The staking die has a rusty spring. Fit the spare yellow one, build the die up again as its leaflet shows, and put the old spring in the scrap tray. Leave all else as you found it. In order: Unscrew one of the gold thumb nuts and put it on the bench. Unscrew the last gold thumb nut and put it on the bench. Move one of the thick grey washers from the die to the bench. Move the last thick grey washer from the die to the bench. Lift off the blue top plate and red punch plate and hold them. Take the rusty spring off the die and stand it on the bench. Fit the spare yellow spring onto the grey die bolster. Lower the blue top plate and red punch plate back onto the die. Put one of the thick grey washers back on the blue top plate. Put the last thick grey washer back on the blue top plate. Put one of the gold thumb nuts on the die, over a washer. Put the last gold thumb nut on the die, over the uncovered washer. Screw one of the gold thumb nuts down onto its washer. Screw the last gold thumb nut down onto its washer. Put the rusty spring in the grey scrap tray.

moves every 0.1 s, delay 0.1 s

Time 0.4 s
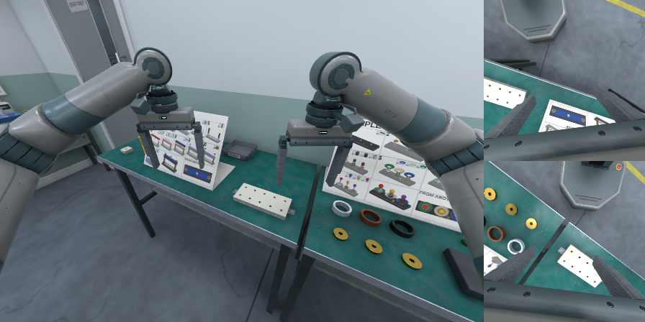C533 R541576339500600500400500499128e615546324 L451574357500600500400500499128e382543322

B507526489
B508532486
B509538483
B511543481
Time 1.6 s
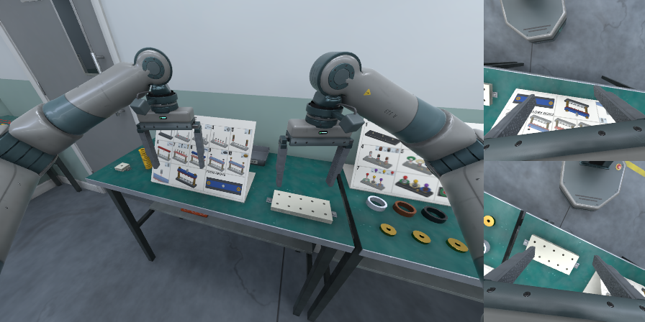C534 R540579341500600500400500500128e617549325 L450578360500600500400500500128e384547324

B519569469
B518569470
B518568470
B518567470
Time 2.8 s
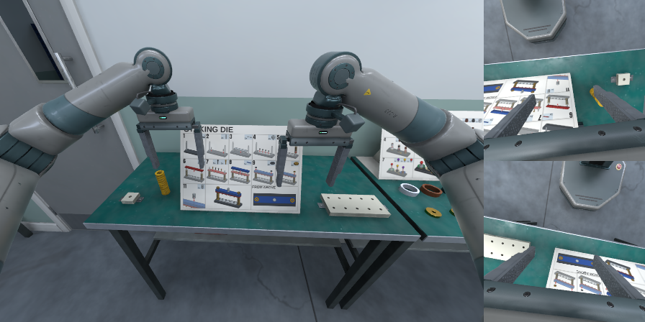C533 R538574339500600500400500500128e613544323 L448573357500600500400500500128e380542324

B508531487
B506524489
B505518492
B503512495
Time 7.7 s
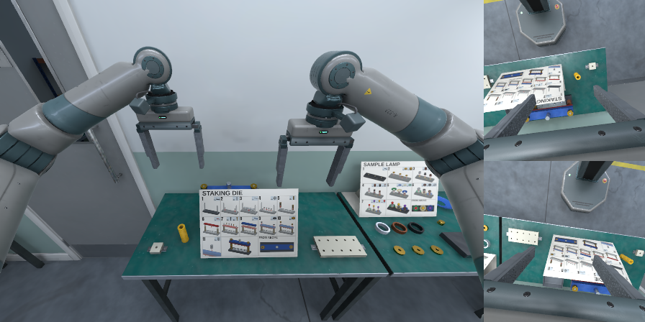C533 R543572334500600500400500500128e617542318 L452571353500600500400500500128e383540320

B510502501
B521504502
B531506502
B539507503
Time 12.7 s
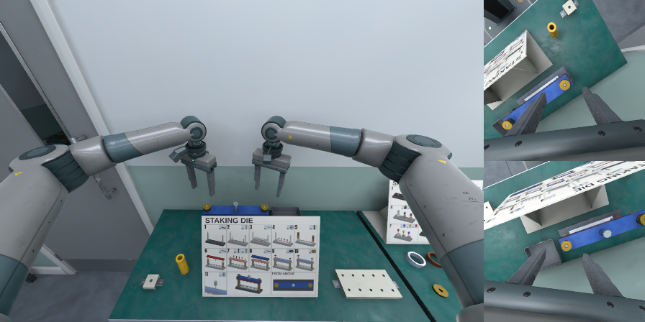C533 R527622374500600500411500546080e600555331 L461622374500600500411500546080e393560323

R500500498500502500500 L500500498500503500500
R500502498500505500497 L500501498500505500497
R500504498500509500507 L500504498500509500507
R500506498500513501500 L500506498500513500500
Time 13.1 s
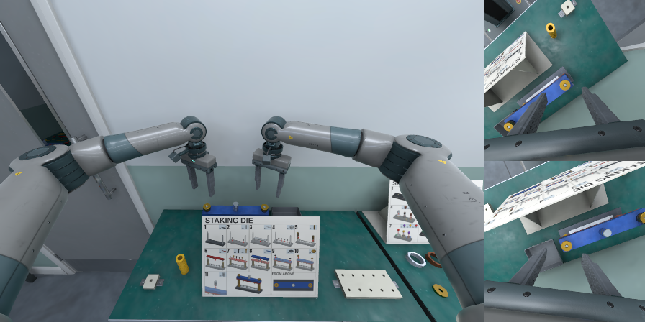C533 R527623374500600500414500551077e600556331 L461623374500600500414500551077e393560323

R501508499500516501497 L500508498500516500497
R501509499500518500495 L501508498500517500495
R501510498500518500500 L501509499500518500500
R500510498500518500497 L500509499500518500497
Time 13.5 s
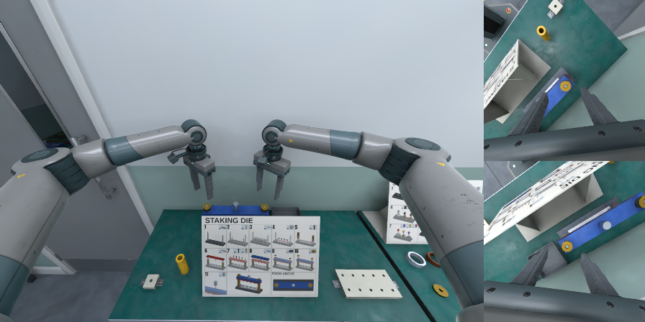C533 R527626374500600500425500566072e601557331 L461625374500600500424500565072e393561323

R500510498500518500500 L500510499500518500500e501505500
R500510499500518500500 L500509498500518500500e501504500
R499510499501518500500 L500509498500519500500e502504501
R500510499501518500495 L500510498500519500495e502505501
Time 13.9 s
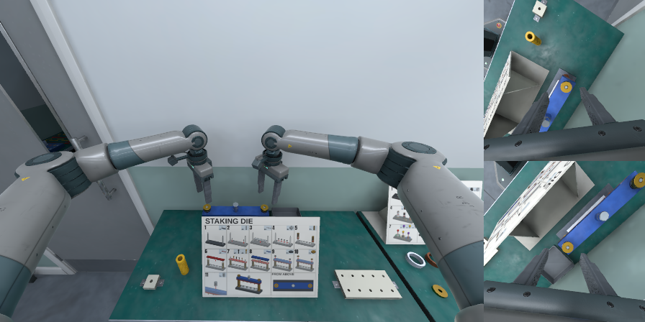C534 R524630375500600500443500582069e596560330 L458630377500600500443500582069e388564328

R500510498500518500500 L500510499500518500500
R500509498500518500500 L501508499501518499500
R500509498500518500500e497504501 L501509498501518499500
R500509498500518500495e498503501 L500510498500518500495
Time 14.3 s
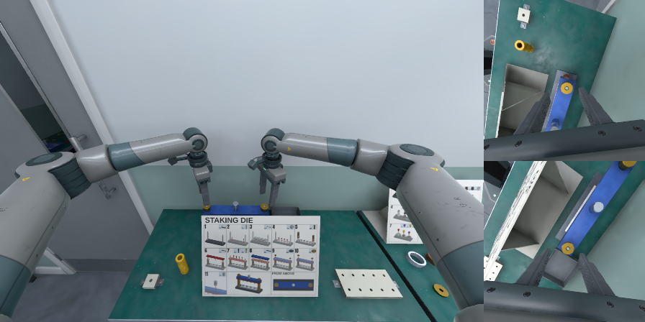C533 R527633374500600500463500593064e601561331 L462633374501600500464500593064e392564323

R500509498500519500500 L500510498500518500500
R500510498500518501500 L500510498500518500500
R500508500500517501500 L500507499500518500500
R501508499500516500497 L500507498500516500497
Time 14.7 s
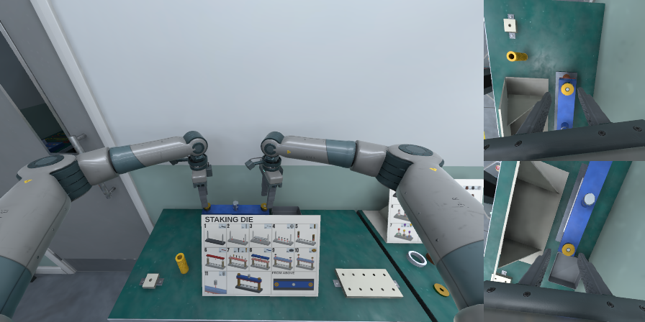C533 R527636374499600500485500599059e601562331 L461636374501600500485500599059e392566323

R500506499500513500500 L500506498500513500500
R500504499501509500500 L500504498501509500500
hold
R500501498500502500500 L500500499500502500500
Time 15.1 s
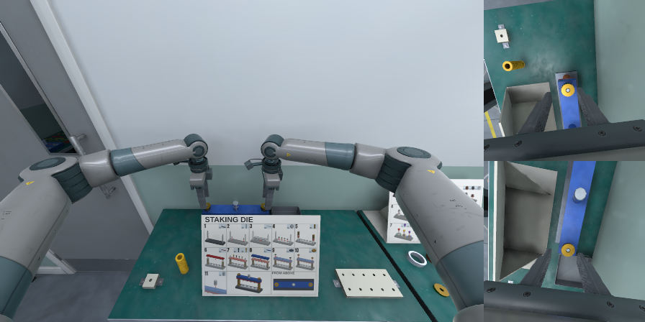C533 R527638374499600500497500600056e601563331 L461638373500600500498500600056e392567323

R500499498
hold
R500499499
R500499499500500500503 L500500498500500500503
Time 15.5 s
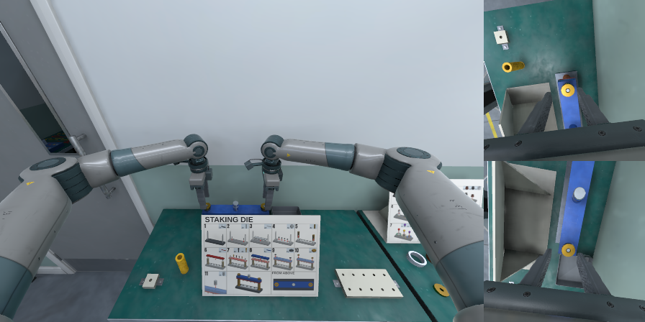C533 R527638374499600500498500600056e601563331 L461638374500600500499500600056e392567323

R500501500 L501501499
R499503501500500500493 L501503500501500500493
R498507502 L501507503
R498510503501500499497 L500511504500499500497
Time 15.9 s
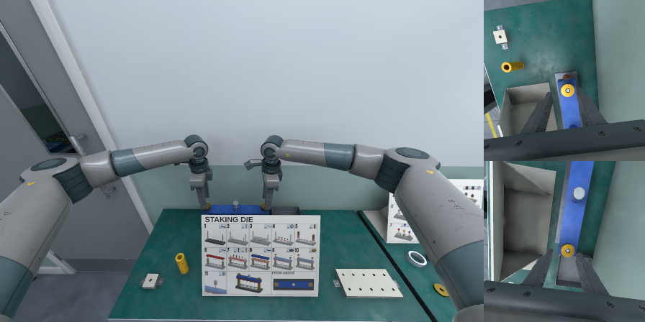C533 R526640374499600500498500600052e600564331 L462639374500600500499500600052e393568323

R498513503 L500514504
R498514503 L500515503
R498514502 L500515502501500501500
R499513501500500500497 L500514501501500501497
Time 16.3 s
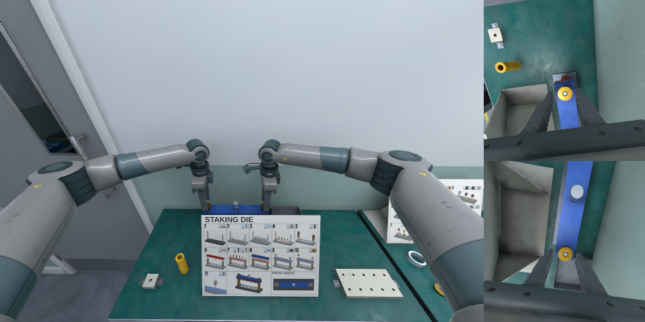C533 R526644375500600500498500600049e599566332 L462644375500600500498500600049e394571323

R499510499 L500511500501500500507
R500507499 L500508499500500500500
L500504499
hold
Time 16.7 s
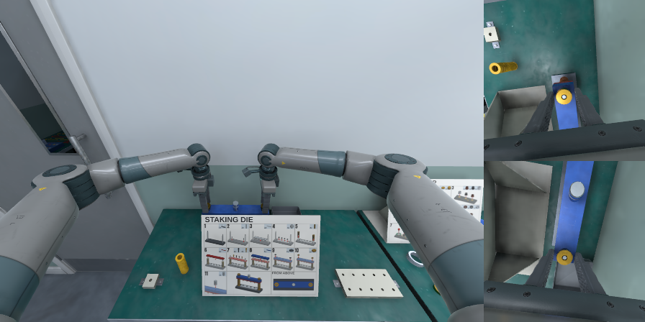C533 R525648376500600500498500600046e598569332 L461648376500600500498500600046e395573323

hold
hold
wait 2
L500499499500500500496
hold
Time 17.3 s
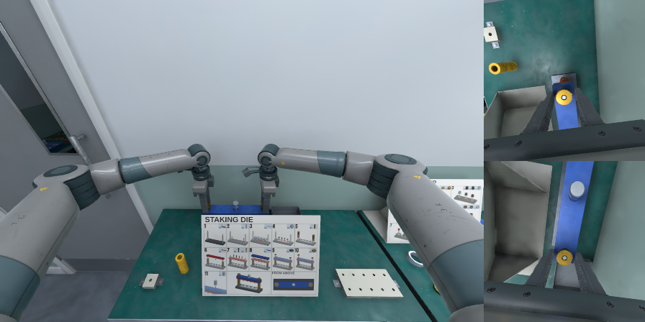C533 R526648376500600500498500600046e598569332 L461649376500600500498500600045e395573323

L501499499500500500496
hold
L500499498500500500496
hold
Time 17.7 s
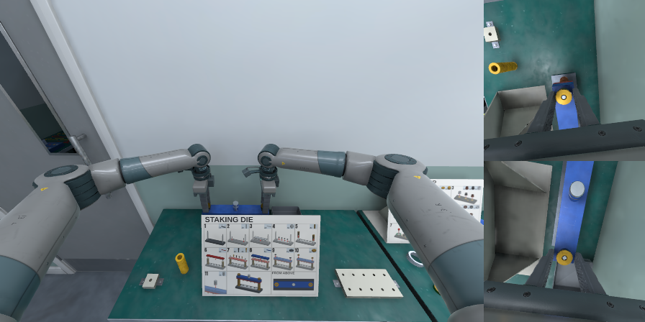C533 R526648376500600500498500600046e598569332 L462649376500600500498500600034e395573323

L500499499501500500496
hold
L500499500501500500496
L500499500500500500500
hold
L500499499
hold
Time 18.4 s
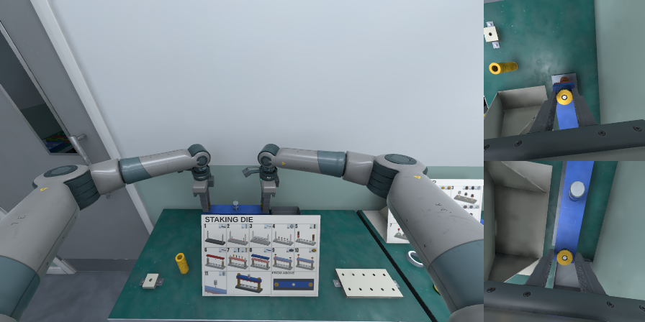C533 R526648376500600500498500600046e598569332 L462649376500600500498500600033e395573324

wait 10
L500499499500497500500
L500499499500490500500
L500499499500484500500
L500499499500481500500
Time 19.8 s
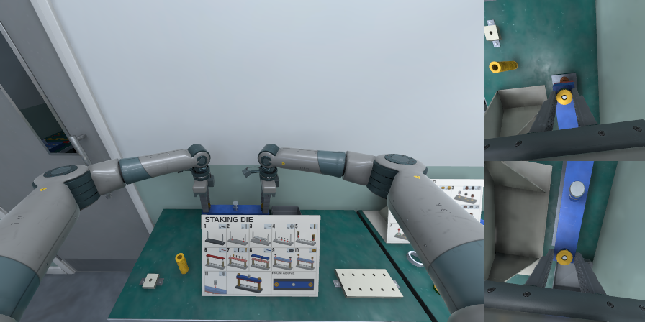C533 R526648376500600500498500600046e598569332 L462649376500600500492500600033e395574323

L500499499500481500500
L500499499500481500500
L500499499500481500500
L500499499500481500500
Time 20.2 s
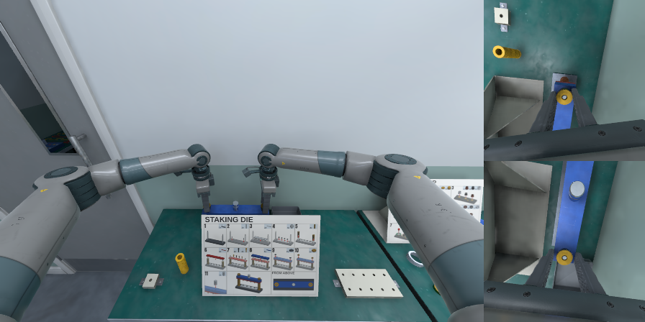C533 R526648376500600500498500600046e598569332 L461649376500600500471500596033e394574323

L500499499500481500500
L500499499500482500500
L500499499500482500500
L500499499500481500500
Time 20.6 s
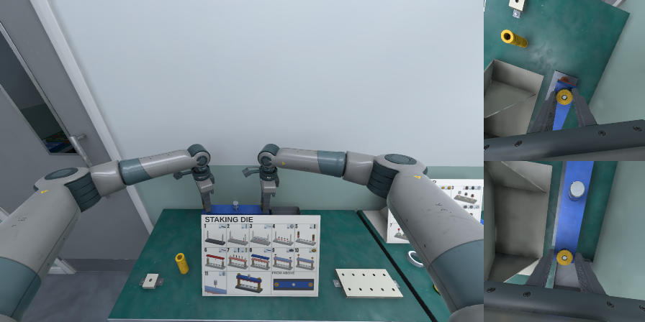C533 R526648376500600500498500600046e598569332 L462649376500600500448500585033e395575323

L500499500500481500500
L500498499500481500500
L500498499500481500500
L501498499500481500500
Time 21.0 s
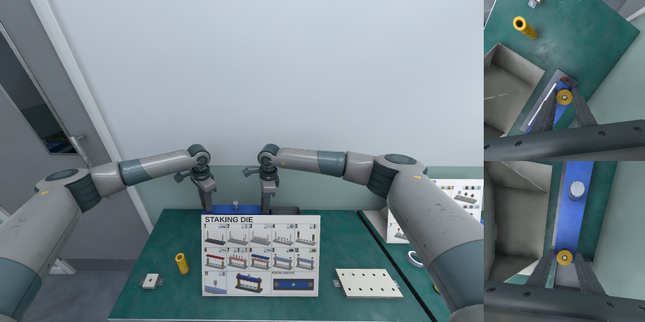C533 R526648376500600500498500600046e598569332 L462649376500600500431500573033e395576323

L501498499500482500500
L501498499500482500500
L500498499501485500500
hold
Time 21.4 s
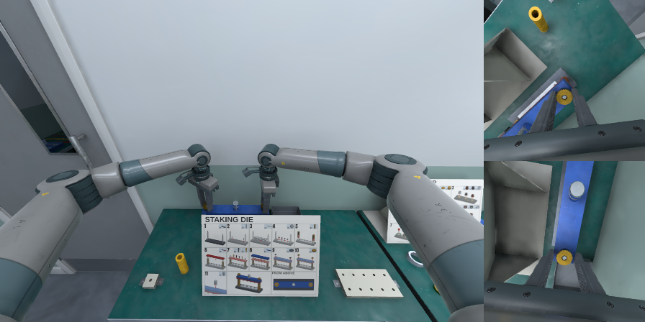C533 R526648376500600500498500600046e598569332 L462648375500600500415500553033e395577323

L500498499500496500500
hold
hold
hold
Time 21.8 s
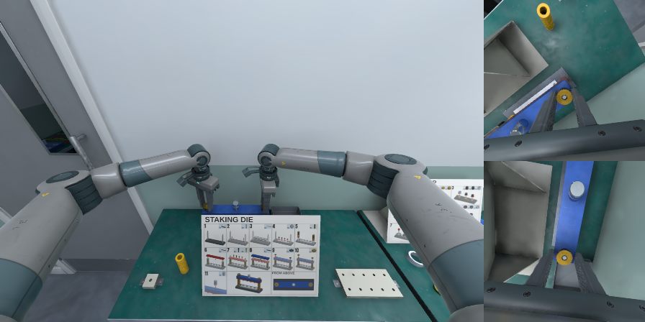C533 R526648376500600500498500600046e598569332 L462648375500600500412500548033e395577323

L500498499500492500500
L501498499500477500500
L501498499501464500500
L501498499501457500500
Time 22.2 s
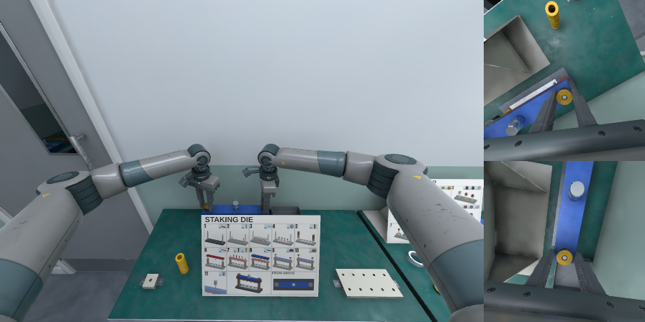C533 R526648376500600500498500600046e598569332 L462648375500600500406500533033e395578323

L501498499501455500500
L501498499500455500500
L500498499500455500500
L500498499500455500500
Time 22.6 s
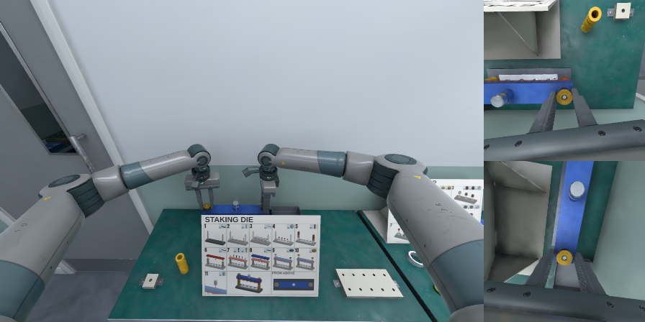C533 R526648376500600500498500600046e598569332 L462648375500600500402500479033e395580322

L500498499500455500500
L500498499501455500500
L500498499501455500500
L500498499501455500500
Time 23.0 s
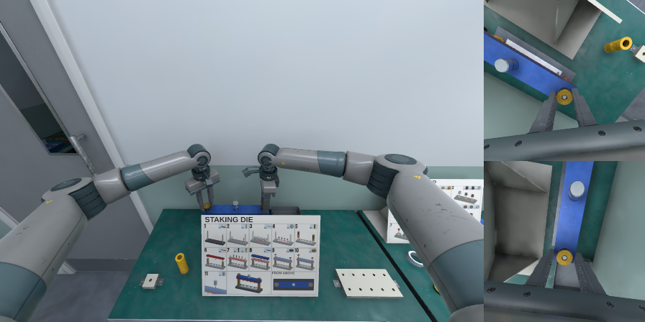C533 R526648376500600500498500600046e598569332 L462648375500600500428500431033e395583322

L500498499500455499500
L500498499500455499500
L500498499501454500500
L500498499501463500500
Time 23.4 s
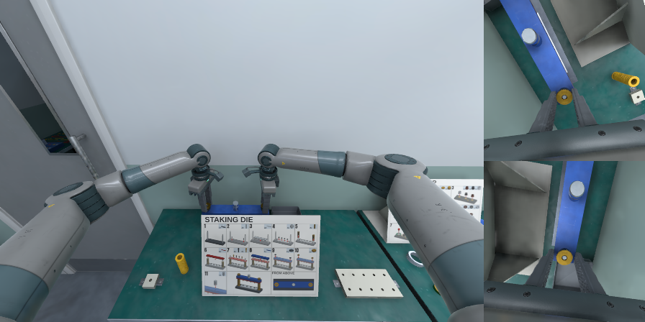C533 R526648376500600500498500600046e598569332 L462648375500600500476500403033e396586321

L500498499501478500500
hold
hold
hold
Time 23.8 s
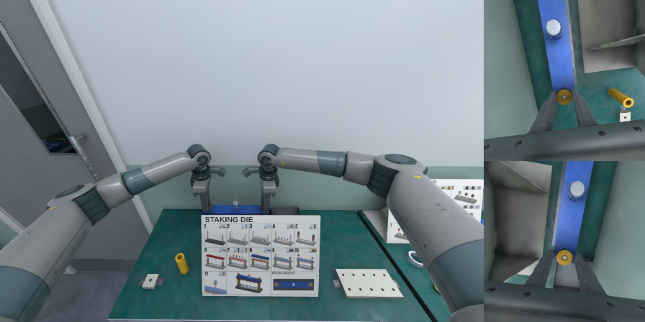C533 R526648376500600500498500600046e598569332 L462648376500600500502500400033e396588321

L500499499500500500500
hold
hold
hold
hold
hold
L500498499
hold
L500497499
hold
L500499499
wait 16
L500499499500500500518
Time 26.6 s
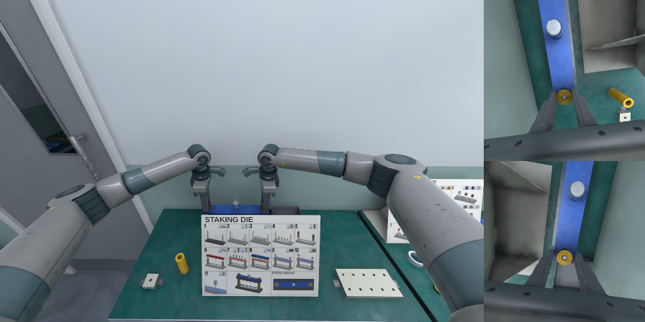C533 R526648376500600500498500600046e598569332 L462648376500600500502500400033e396588321

hold
hold
hold
hold
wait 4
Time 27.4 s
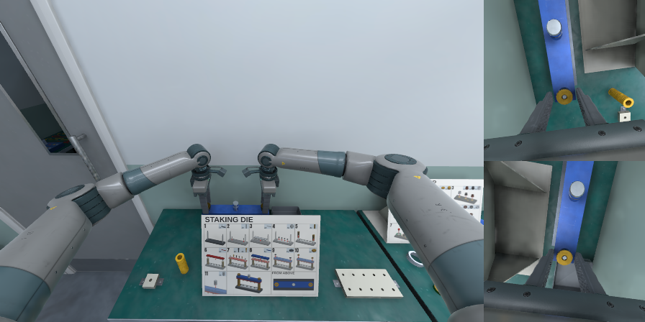C533 R526648376500600500498500600046e598569332 L462648376500600500502500400051e396588321

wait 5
L500499499500504500500
L500499499500515500500
L500499499500527500500
L500499498500535500500
L500499498500537500500
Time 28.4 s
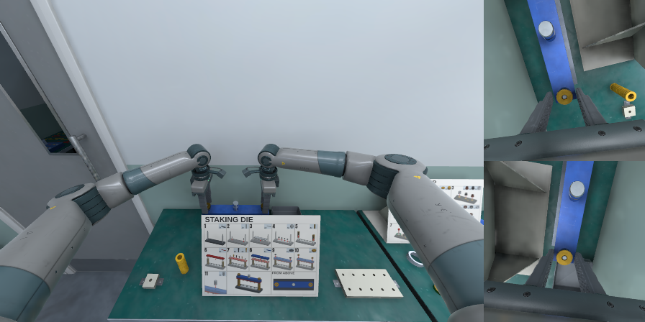C533 R526648376500600500498500600046e598569332 L462648376500600500486500401051e396587321

L500498499500538500500
L500498499500537500500
L500499499500537500500
L500499499500537500500
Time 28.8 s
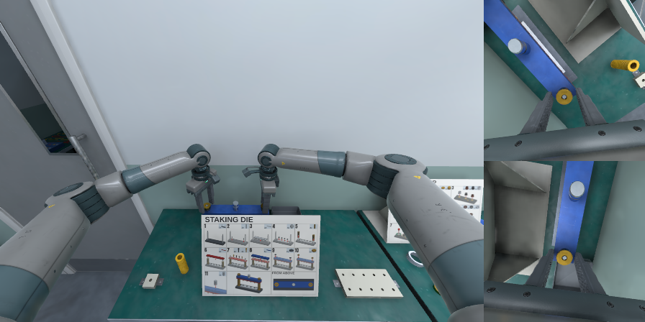C533 R526648376500600500498500600046e598569332 L462648376500600500443500418051e396586322

L501499499500538500500
L501499499500538500500
L501499498500538500500
L500499499500537500500
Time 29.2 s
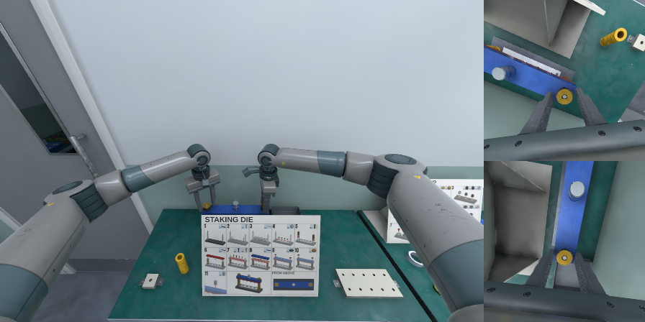C533 R526648376500600500498500600046e598569332 L462648376500600500410500457051e396584322

L500499499500537500500
L500499499501537500500
L500498499501538500500
L500498499500538500500
